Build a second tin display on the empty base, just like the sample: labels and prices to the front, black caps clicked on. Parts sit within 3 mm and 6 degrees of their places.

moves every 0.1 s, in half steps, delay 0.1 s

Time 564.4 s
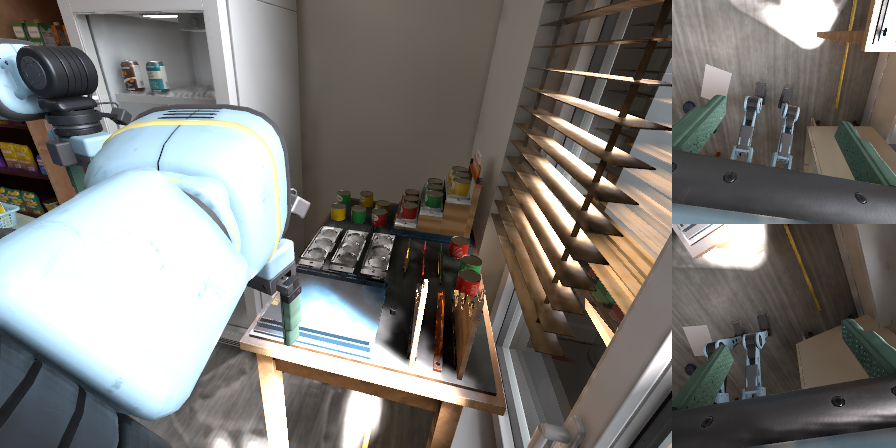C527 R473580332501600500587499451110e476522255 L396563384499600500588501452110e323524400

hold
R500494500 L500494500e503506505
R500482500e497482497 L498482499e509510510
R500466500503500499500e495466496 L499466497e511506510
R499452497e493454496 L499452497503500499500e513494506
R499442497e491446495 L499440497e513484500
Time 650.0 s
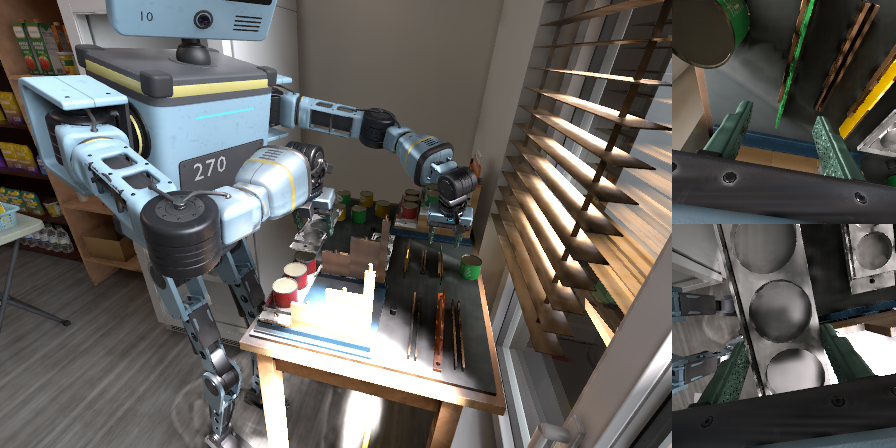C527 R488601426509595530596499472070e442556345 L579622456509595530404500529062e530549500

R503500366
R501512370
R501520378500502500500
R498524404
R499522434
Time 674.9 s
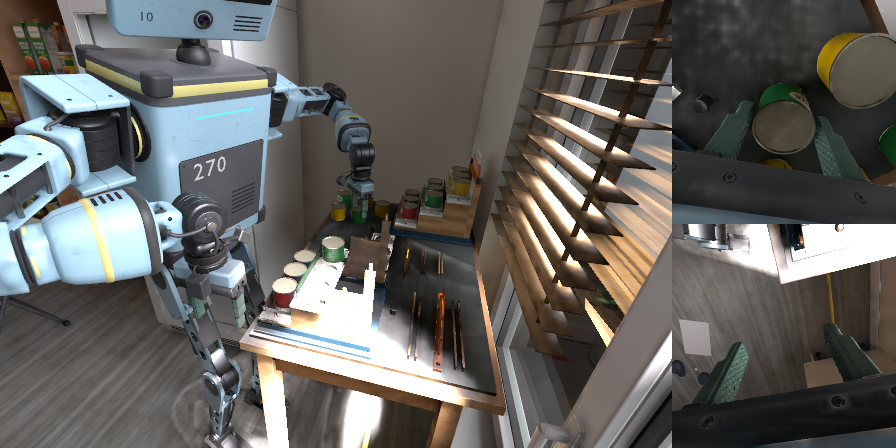C527 R445614367500600500596500471077e385551320 L521629517500600501462499592054e494540580

L500500500500500500460
L500500500500500500490
L500498500500500500490
L500488500500500500490
L500474500
L500460500
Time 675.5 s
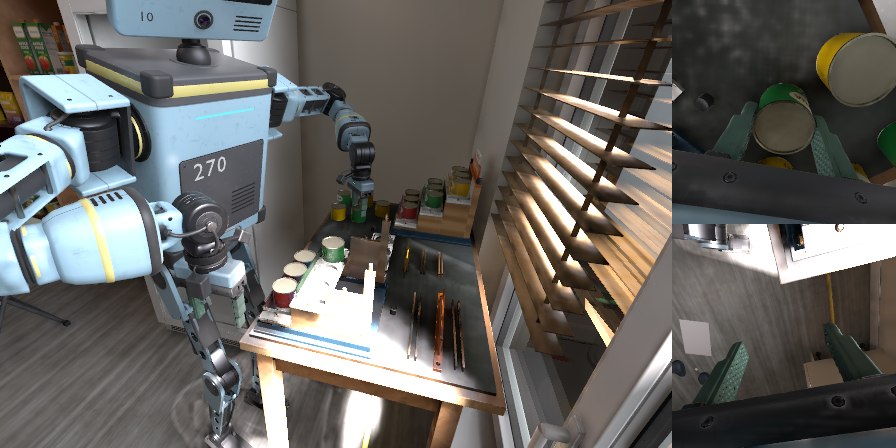C527 R445614367500600500596500471077e385551320 L521626517500600501462499592053e493539581

L500452500
L500468500
L500488500
hold
hold
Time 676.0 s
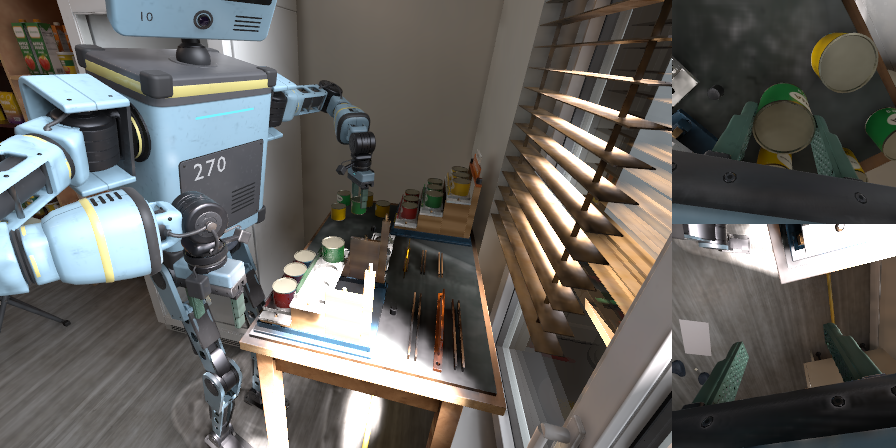C527 R445614367500600500596500471077e385551320 L521620517500600501462499592053e491537582

L496482473
L492462442
L489446412499502502500
L487440394
L484438385499502502500e588512420
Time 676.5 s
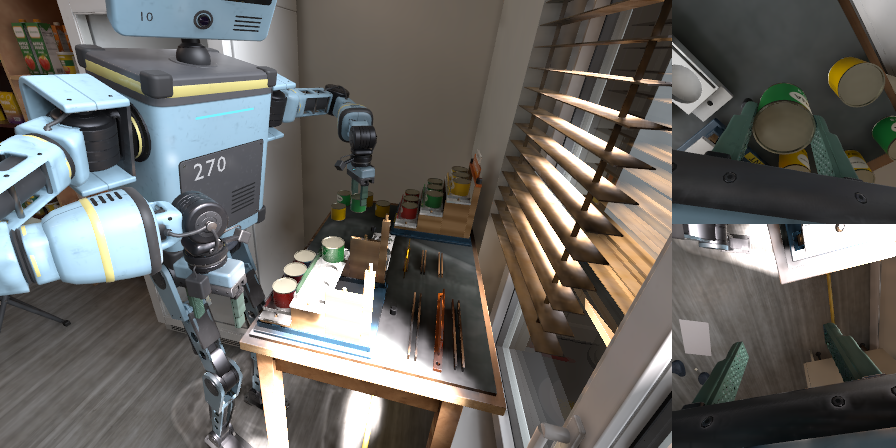C527 R445614367500600500596500471077e385551320 L519609500499600501462499593053e503541574

L481442382499502502500
L479444381501500504500
L474450382
L470454380501500504500e567494375
L467458379e557488367
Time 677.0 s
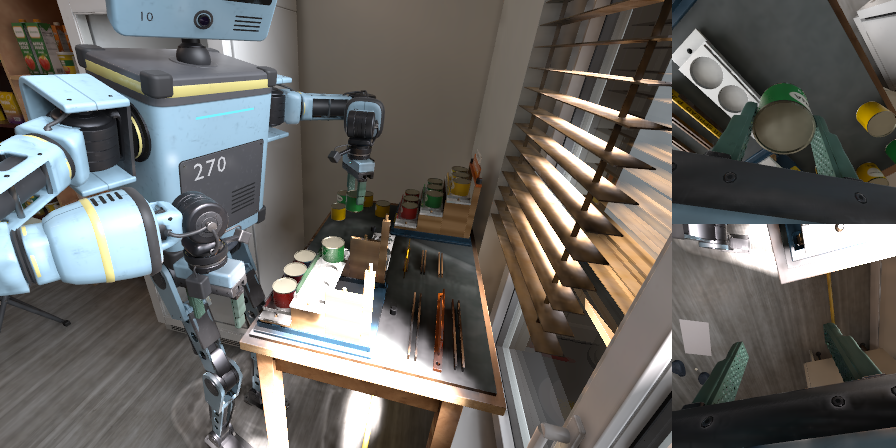C527 R445614367500600500596500471077e385551320 L513595469496600502463497593053e525542544

L465462377501500504500e544486363
L465466379
L465468377499498502500
L465476377497496501500
L464484374
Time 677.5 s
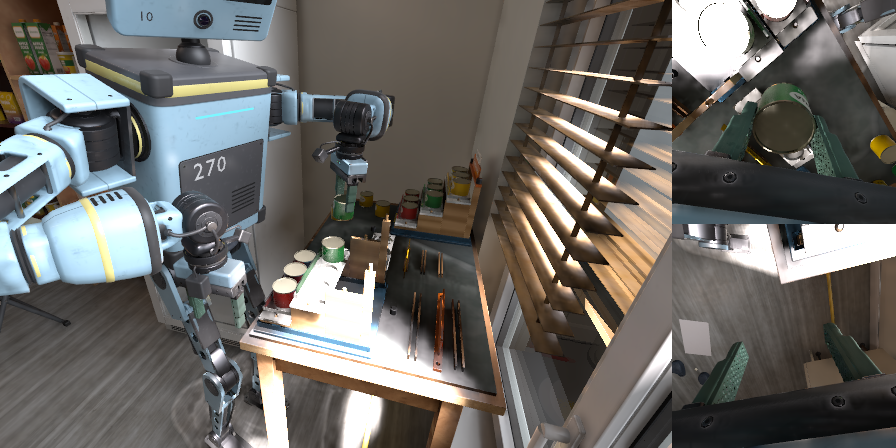C527 R445614367500600500596500471077e385551320 L503586435494600503461495592053e532538506

L464494374499498502500e481492373
L464512376501498504500e472500377
L465528379e461512384
L467544384499500502500e454522392
L473546392499500502500e450522403
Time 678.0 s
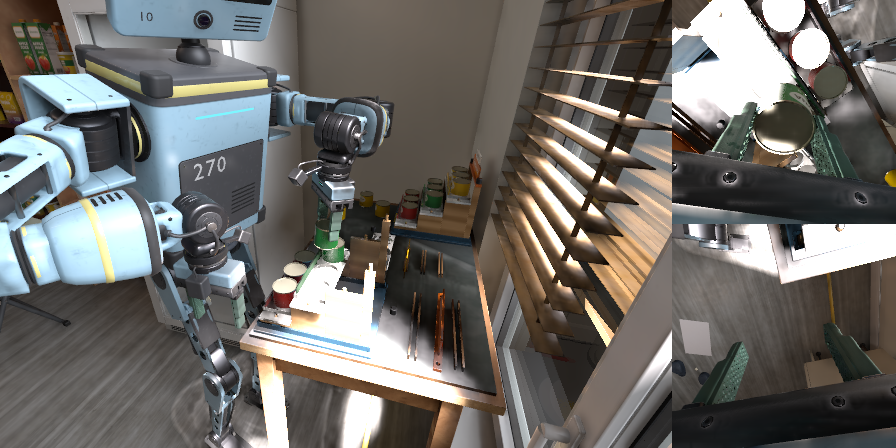C527 R445614367500600500596500471077e385550320 L494590402491600504460493591053e523540473

L481544418499500502500e456522428
L490532442e467516453
L498516470
hold
L504500501
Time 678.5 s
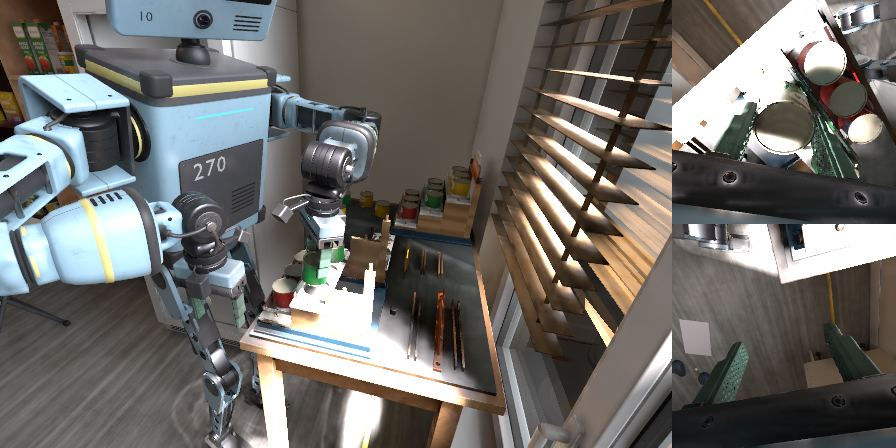C527 R445614367500600500596500471077e385551320 L490597388491600503460493592053e515543461

hold
hold
hold
L502516501
L504528501
L504528501
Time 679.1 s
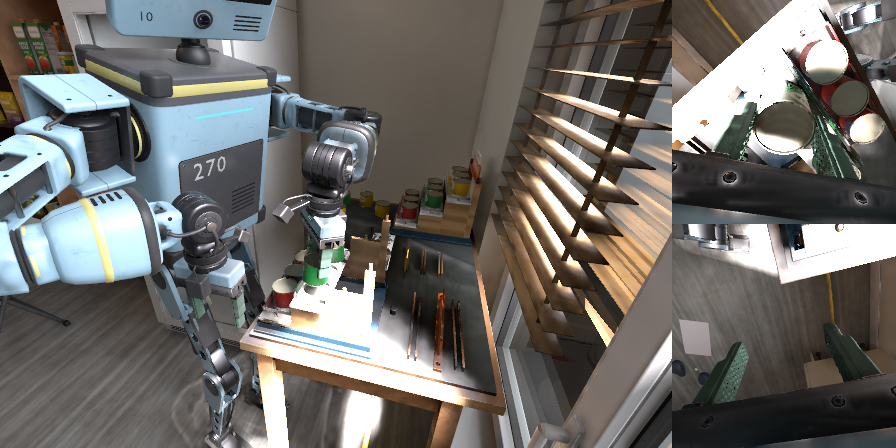C527 R445614367500600500596500471077e385551320 L491600389491600503460493592053e515545461

L503518499
L503510499
L503506499499502496500
L502508501499502491500
L498508499497500489500
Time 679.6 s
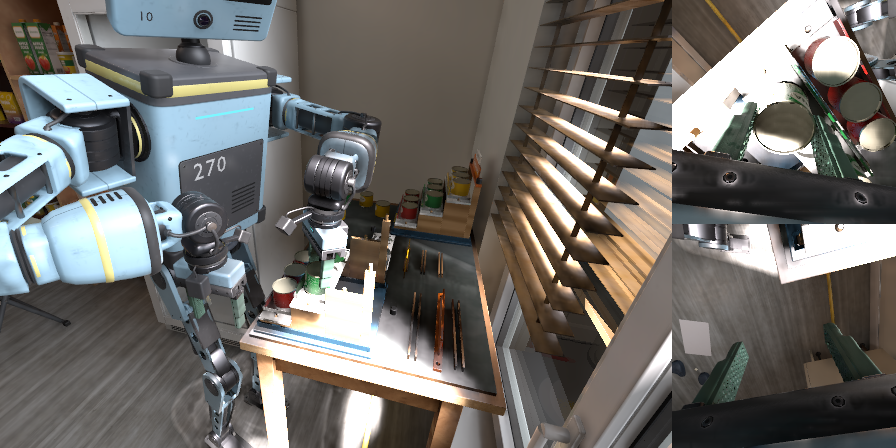C527 R445614367500600500596500471077e385551320 L492604388493600503461494592053e515546461

L496508501495500490500
L494508500497500491500
hold
hold
hold
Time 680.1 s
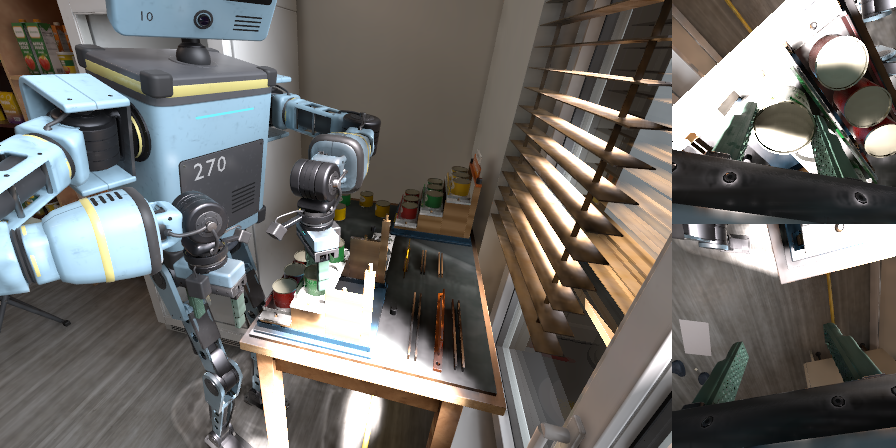C527 R445614367500600500596500471077e385551320 L491605389501600501461499592053e515546461

L500504500498500499510
L500504500498500499508
hold
hold
L500482500
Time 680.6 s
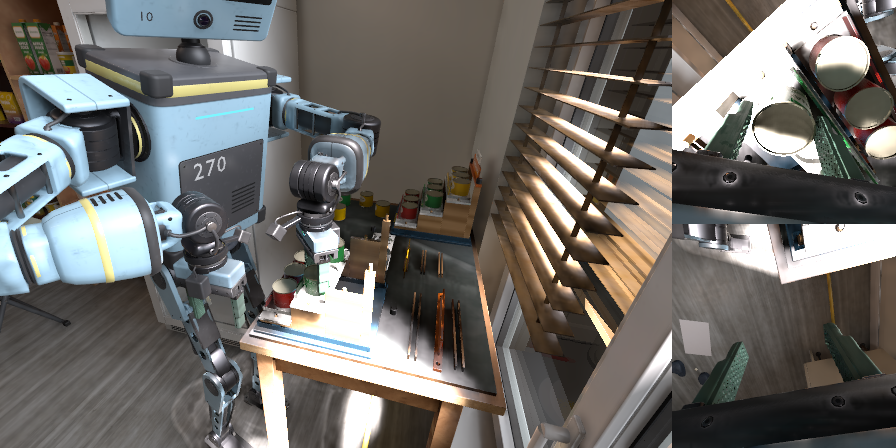C527 R445614367500600500596500471077e385551320 L491606389501600500461500592061e515546461

L500450500
L503442511500496500500
L506462532501488503500e521476526
L513484561503476505500e535488552
L520492591503462505500
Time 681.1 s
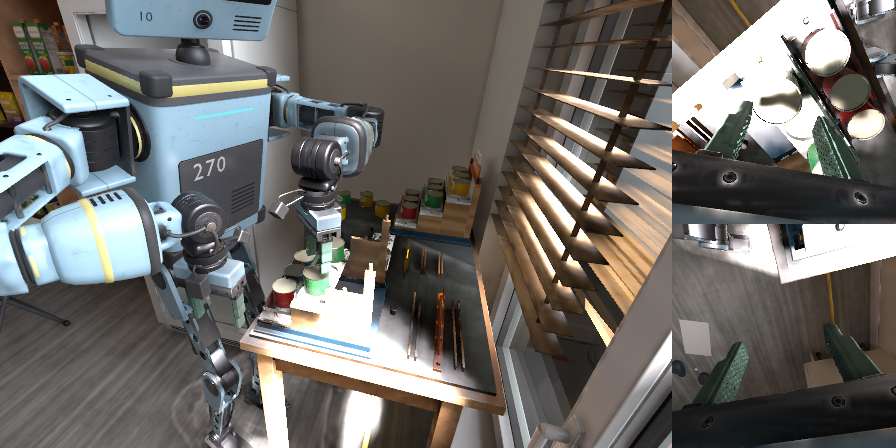C527 R445614367500600500596500471077e385551320 L492596395499600501452499588061e519541467

L527494615503452505500
L527496627504448506500
L527500633504446506500
L527502633506446506500e529502634
L525504633506444508500e516498636
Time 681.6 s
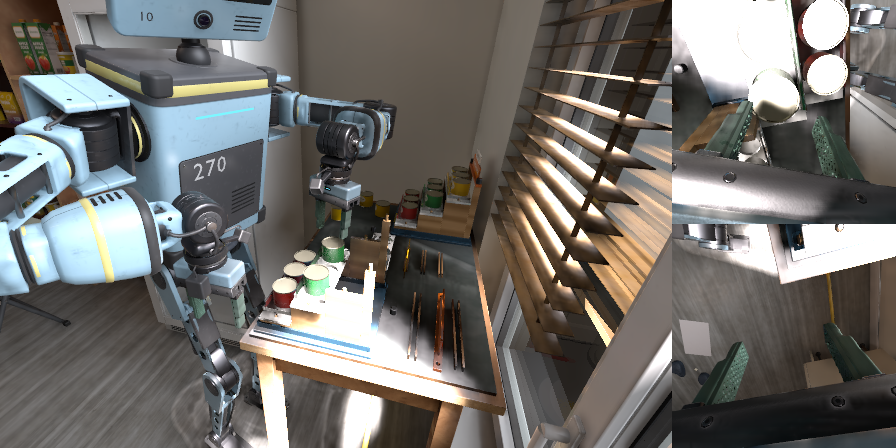C527 R445614367500600500596500471077e385551320 L499595429494600502417494556061e531542499

L525504633508442507500
L523508632510442508500
L523508632510442508500
L521510633510440508500
L520512635511440506500
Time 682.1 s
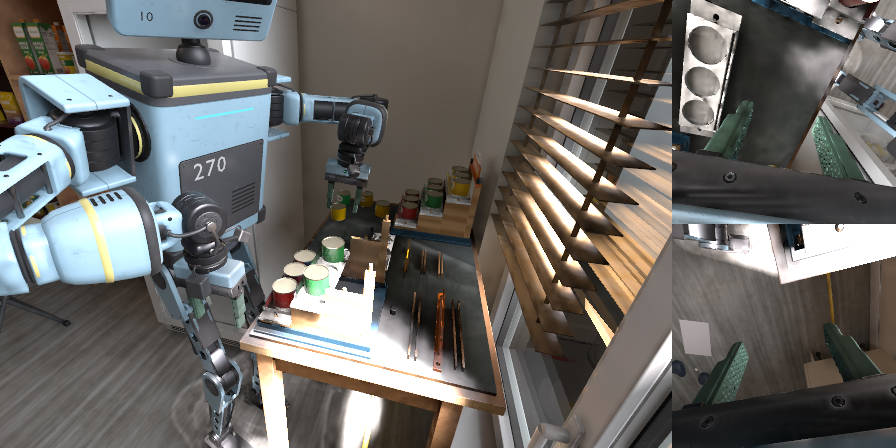C527 R445614367500600500596500471077e385551320 L505597464486599503401486504061e527543538

L518514635513440506500
L514514633515440507500
L512516633515442505500
L511520632515442505500
L506524633515442505500
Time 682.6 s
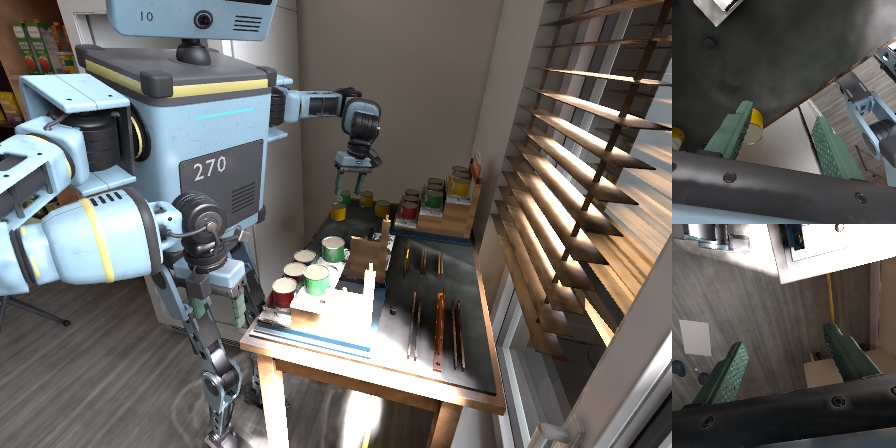C527 R445614367500600500596500471077e385551320 L509602504478597505419484444061e504540572

L502528633516444503500
L499532630516446501500e396482564
L497536630518448504500e403482552
L496538625516450503500
L496538625516452501500
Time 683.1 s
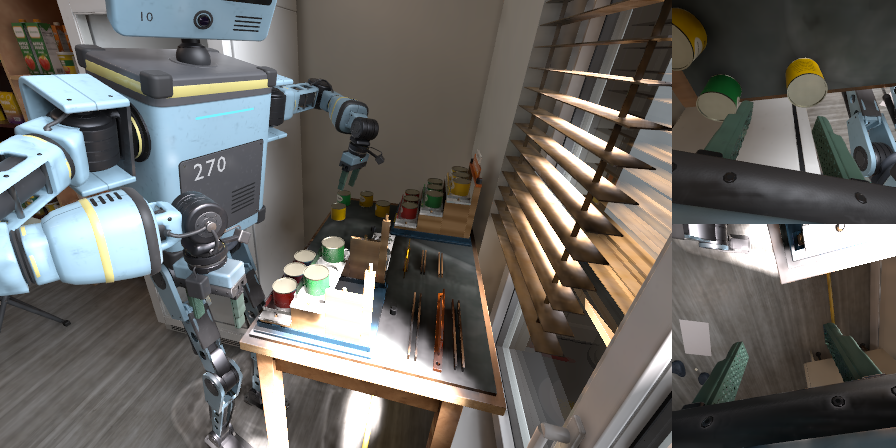C527 R445614367500600500596500471077e385551320 L508610536472596506452492413061e477534589

L497534609515460501500
L498526582512470502500
L501516549508482501500
L502506520
hold
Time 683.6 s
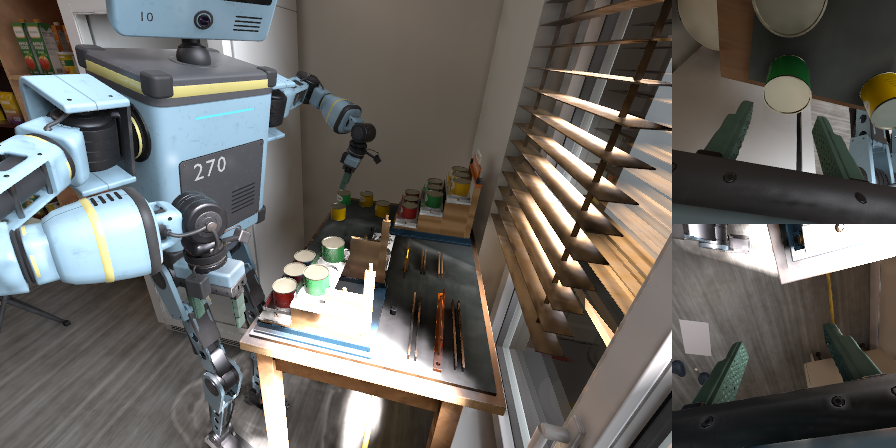C527 R445614367500600500596500471077e385551320 L508616554470595508475500403061e469530591

hold
hold
L497522497e506510500
L496542494498500499500
L499548496
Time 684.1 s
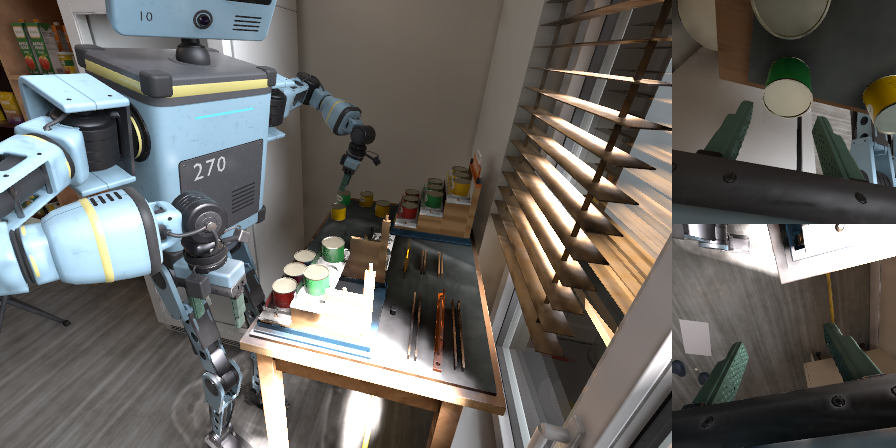C527 R445614367500600500596500471077e385550320 L507622553470595507474500403061e470532591

L500546500
L500532500
L500518500
L500508500
hold
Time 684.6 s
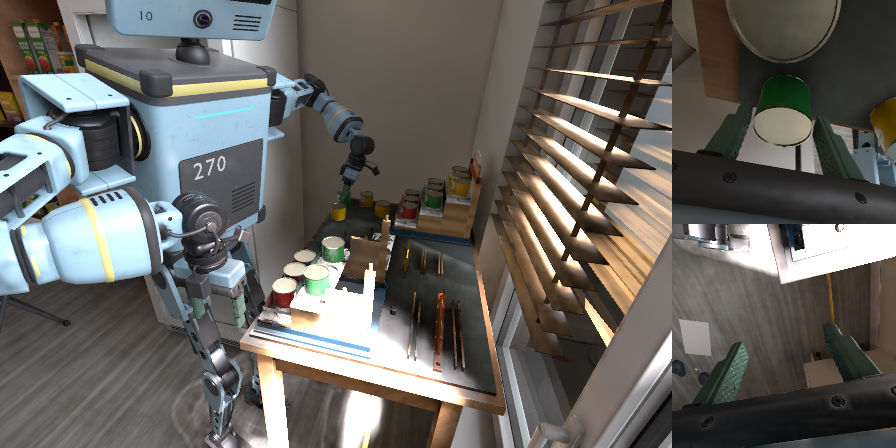C527 R445614367500600500596500471077e385550320 L507628553470595507474500403061e474533590

hold
L500500500500500500460
L500500500500500500460
L500500500500500500460
L500500500500500500490
L500498500500500500490
L500488500500500500490
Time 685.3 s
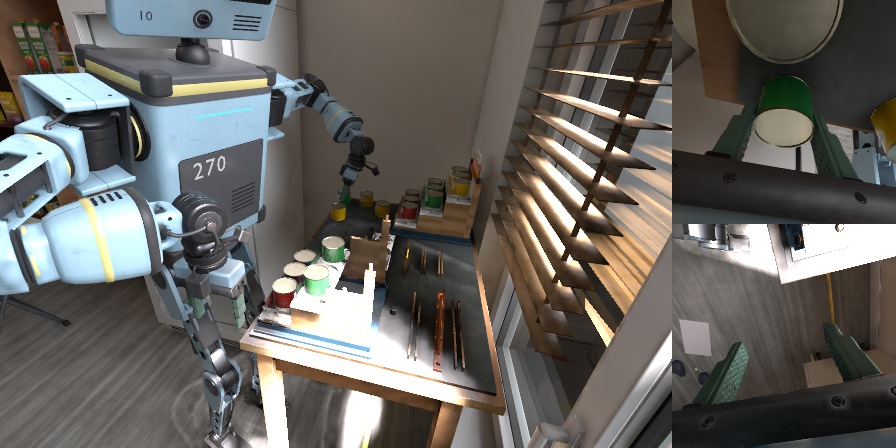C527 R445614367500600500596500471077e385550320 L507628554470595507474500403053e474533590

L501474498
L500460500
L500452500
L500468500
hold
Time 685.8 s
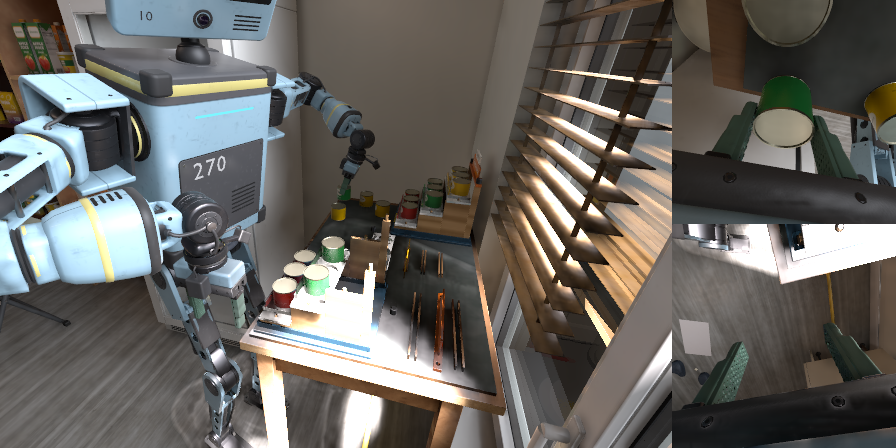C527 R445614367500600500596500471077e385550320 L507619553471595507474500403053e470531591

L500500500
hold
L499496496500502500500
L502486469500508500500e511508497
L506476439499514497500e525516494
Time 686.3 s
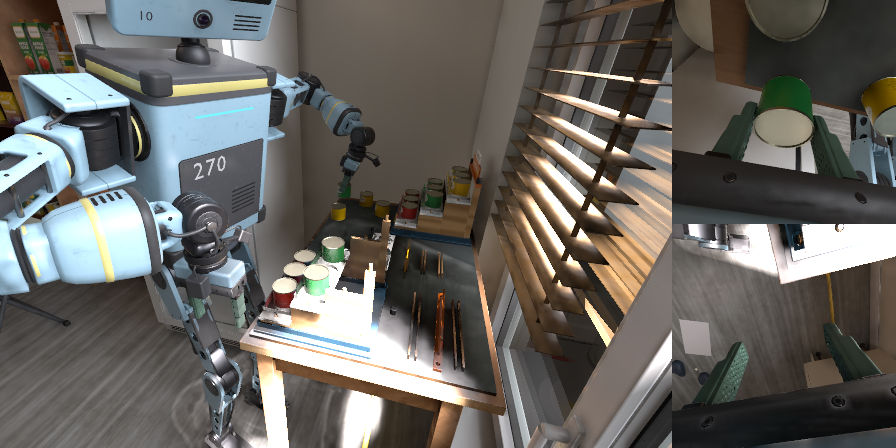C527 R445614367500600500596500471077e385550320 L507619553470595508473500404053e471531591

L510466406497518497500
L511458386497522497500
L508458376498526499500
L507460374498526499500
L505462373496524499500
